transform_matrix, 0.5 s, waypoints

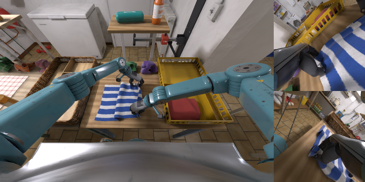R 323 -4 22, 0 0 -100, 0 100 0, 5, tips 15 38 124, 22 57 125, 4 57 125. L 542 8 15, 0 2 -100, -1 100 2, 34, tips 15 -25 123, 21 -71 124, 4 -77 124. Base. Head 0 57. Camera 127 0 581, 54 0 -84, 0 -100 0
right matrix: -1.000 0.005 0.003 0.323 0.005 1.000 0.001 -0.004 -0.003 0.001 -1.000 0.022; gripper: 0.005; thumb: 0.015 0.038 0.124; index: 0.022 0.057 0.125; middle: 0.004 0.057 0.125
left matrix: -1.000 -0.006 -0.001 0.542 -0.006 1.000 0.023 0.008 0.001 0.023 -1.000 0.015; gripper: 0.034; thumb: 0.015 -0.025 0.123; index: 0.021 -0.071 0.124; middle: 0.004 -0.077 0.124
base: 0.000 0.000 0.000
head: 0.001 1.000

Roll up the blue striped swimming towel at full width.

right gripper: 0.000; thumb: 0.017 0.052 0.119; index: 0.020 0.049 0.122; middle: 0.004 0.053 0.123
left matrix: -1.000 0.002 -0.001 0.542 0.002 1.000 0.021 0.017 0.001 0.021 -1.000 0.014; gripper: 0.009; thumb: 0.016 -0.039 0.121; index: 0.021 -0.059 0.123; middle: 0.004 -0.066 0.124
